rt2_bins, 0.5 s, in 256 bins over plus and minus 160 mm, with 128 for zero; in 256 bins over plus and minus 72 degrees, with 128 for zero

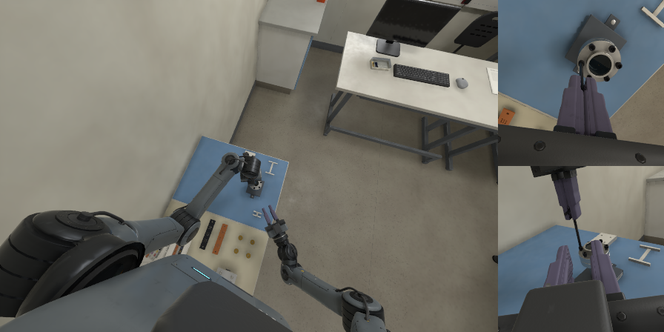R 309 -21 181, 61 79 0, 79 -61 0, 24. L 396 116 187, 0 -1 -100, 53 -85 0, 4. Base. Camera 207 25 1013, 29 16 -94, 47 -88 0

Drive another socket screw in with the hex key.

0 128 128 128 128 128 128 191 128 128 133 129 128 204 255 128 128 128
